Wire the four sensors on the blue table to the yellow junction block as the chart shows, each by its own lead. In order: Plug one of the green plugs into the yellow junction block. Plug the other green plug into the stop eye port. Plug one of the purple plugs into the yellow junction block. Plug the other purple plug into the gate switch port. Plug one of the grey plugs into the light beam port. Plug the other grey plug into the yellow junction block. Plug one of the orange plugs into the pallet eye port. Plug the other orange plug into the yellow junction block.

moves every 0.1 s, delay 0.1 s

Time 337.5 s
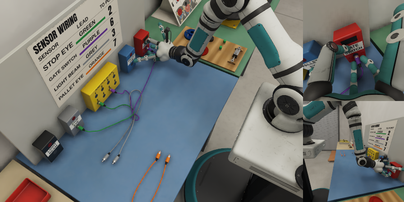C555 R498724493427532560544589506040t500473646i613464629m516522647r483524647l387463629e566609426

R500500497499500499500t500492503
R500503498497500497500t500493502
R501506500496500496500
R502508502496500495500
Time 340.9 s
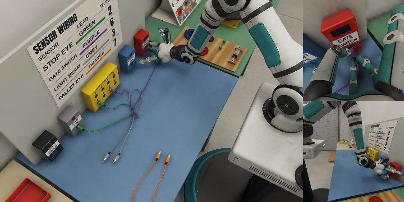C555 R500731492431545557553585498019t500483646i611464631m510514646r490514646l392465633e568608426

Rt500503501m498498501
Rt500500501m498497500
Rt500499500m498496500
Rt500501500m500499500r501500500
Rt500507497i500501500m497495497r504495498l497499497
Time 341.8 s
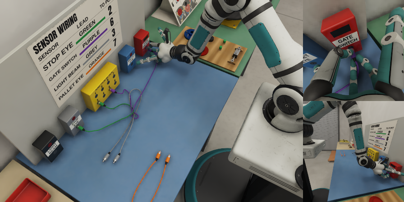C555 R500730493431545557553585498013t500487646i605466636m508512646r490513646l397467638e568608426

Rt500510494m494492495r505494496l499500499
Rt500511494r505493496
R500498499m494491494r505493495l502501501
Rt500512493i499501501m493491494r506492495l504501503
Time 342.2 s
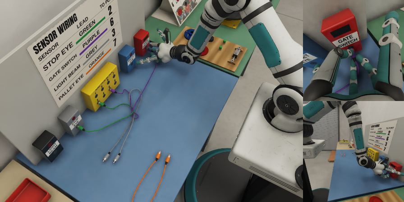C555 R500730492431545557553585498013t500487646i603466638m508511646r491513645l398467638e568608426

R499497500m493490493l506502504
R498498501t500513492i498501501m492490493r506491494l506502504
R498498502t500514492i498501501m492489493r507490494l504501502
R497498502t500514491m492488492r507490493l503501502
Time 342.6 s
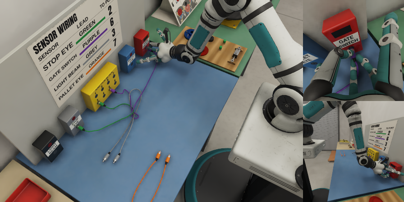C555 R500730492431545557553585498012t500489645i600468639m508511646r491513645l404469642e568608426

R496498503t500514491i496501502r508489493l503501501
R495498503t500515491i495501503m491487491r508488492
Rt500515490i495501503m490487490
Rt500515490i495502503m490486490r509486491l503501501
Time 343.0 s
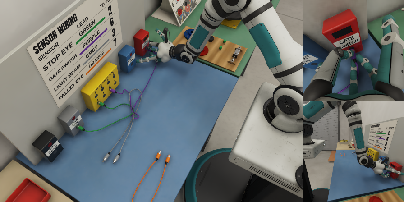C555 R499730493431545557553584498012t500490644i596469642m508511646r490514646l406470643e567608426

R497498503
Rt500516490m489485489r510485490l503501502
Ri497501501
R499499503
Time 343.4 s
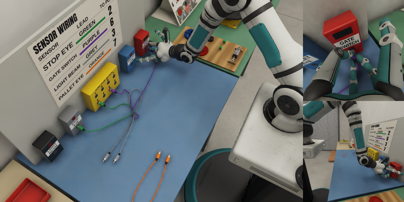C555 R499730493431545557553585498011t500491644i592470644m509511646r490514646l409471645e567608426

R500499503
R500499504t500515490i498500501l501500500
R500499504
hold
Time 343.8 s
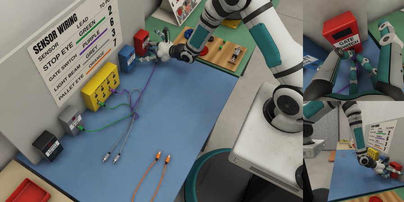C555 R500730493431545556553585498011t500491644i590471645m508511646r490514646l411471645e568608426

hold
hold
R499499503
R498499504
R497498504
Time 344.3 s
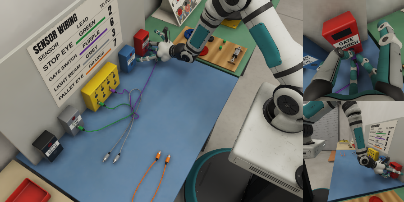C555 R499729494431545556553585498011t500491643i589471645m508511646r490514646l411471645e568608426

R496498504
R495498505
R495498505
hold
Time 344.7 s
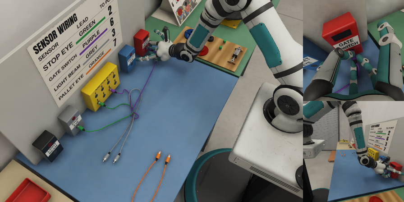C555 R499729494431545556553585498010t500492643i589471645m509511646r490514646l411471645e568608426

hold
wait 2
R496499503
R495499503
R494499503
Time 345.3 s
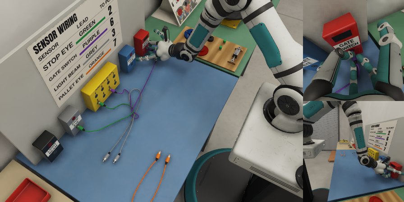C555 R499729494431545556553585498010t500493642i589471645m509510646r490514646l410472645e568608426

R494499504
R494499504
R494499504
R494499504
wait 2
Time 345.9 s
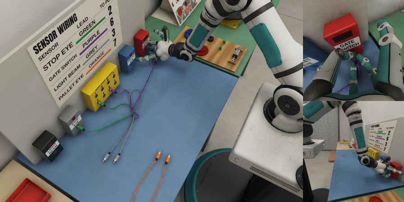C555 R498729494430545556553585498009t500494642i589471645m510510646r490515646l410473645e568608426

R496499504501500500500
R497499503501499500500
R499499502500498500500
R500499502500497500500
R500499502500496501500
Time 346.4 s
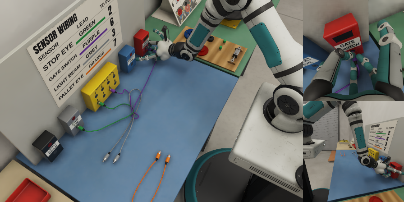C555 R498729494429545554554584500009t500494641i589471645m510510646r490515646l410471645e569608427

R500499501500497501500
R500499501501498500500
hold
hold
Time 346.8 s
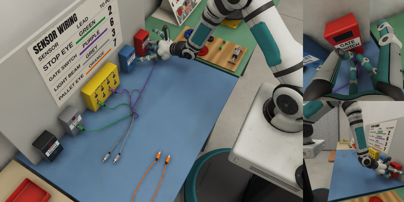C555 R499729494427545551553585502009t500494642i589471645m510510646r489514646l410471645e570608428

R499499501
R498499501
R497499501
R496499502
R495499503
R494499503
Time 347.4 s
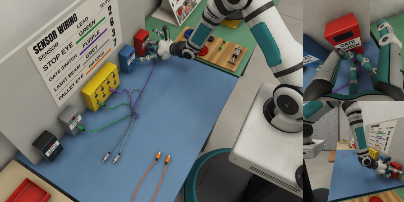C555 R498729494427545551553584502009t500494641i589471645m510510646r489515646l410471645e569608428

R495499503
R495499503
hold
hold
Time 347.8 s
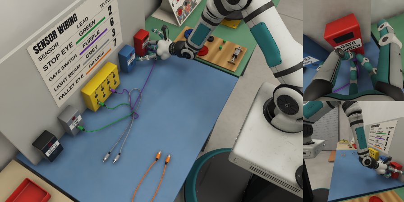C555 R498729494427545551554584502009t500495641i589471645m510510646r489515646l410471645e569609428

hold
R498499502
R499499501
R501499500
R502499499
